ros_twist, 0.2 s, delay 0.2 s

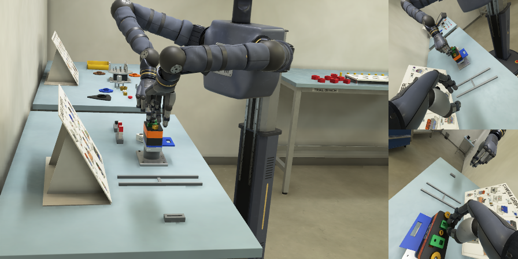R 437 6 1010, -1 0 -100, 55 83 -1, 8, tips 15 34 124, 23 55 126, 6 59 125, -10 42 56, -22 42 51. L 582 291 1088, 0 0 -100, 34 94 0, 26, tips 14 -26 124, 24 -67 125, 6 -67 125, -10 -40 66, -22 -39 60. Base. Camera 1465 1550 1490, -60 -76 -27, -79 60 8

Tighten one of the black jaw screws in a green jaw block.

right_twist: {linear: {x: 0.001, y: 0.006, z: 0.000}, angular: {x: -0.03, y: -0.01, z: -2.04}}
right_gripper: {position: 0.000}
right_thumb: {thumb_x: 0.000, thumb_y: 0.011, thumb_z: -0.001}
right_index: {index_x: 0.000, index_y: -0.009, index_z: -0.003}
right_middle: {middle_x: 0.001, middle_y: -0.009, middle_z: -0.003}
right_ring: {ring_x: 0.000, ring_y: 0.000, ring_z: 0.000}
right_little: {little_x: 0.000, little_y: 0.000, little_z: 0.000}
left_twist: {linear: {x: 0.000, y: 0.000, z: 0.000}, angular: {x: 0.00, y: 0.00, z: 0.00}}
left_gripper: {position: 0.026}
left_thumb: {thumb_x: 0.000, thumb_y: 0.000, thumb_z: 0.000}
left_index: {index_x: 0.000, index_y: 0.000, index_z: 0.000}
left_middle: {middle_x: 0.000, middle_y: 0.000, middle_z: 0.000}
left_ring: {ring_x: 0.000, ring_y: 0.000, ring_z: 0.000}
left_little: {little_x: 0.000, little_y: 0.000, little_z: 0.000}
cmd_vel: {linear: {x: 0.000, y: 0.000}, angular: {z: 0.00}}
